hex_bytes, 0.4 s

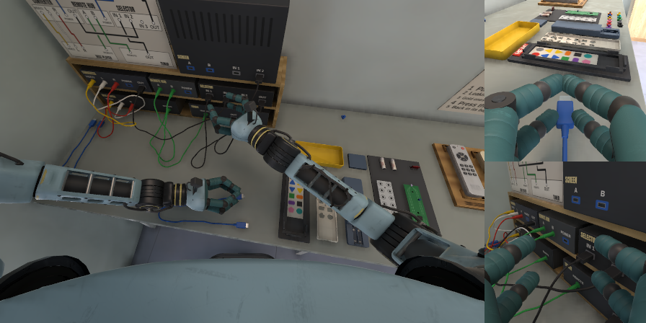R -57 409 407, -68 4 73, 73 0 68, 49, tips 19 -33 131, 19 33 131, -19 33 131, -19 -33 131. L -22 542 199, 96 26 10, 10 0 -99, 0, tips 19 2 130, 19 -7 130, -19 -13 131, -19 13 131. Base. Head 0 60. Camera 1414, 0 87 49, 100 0 0

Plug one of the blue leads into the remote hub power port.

8008008008008008008EA80080080080080080080080080080080080091E66368FA70899759FFF800800800800800800800800800800800800800800800800800
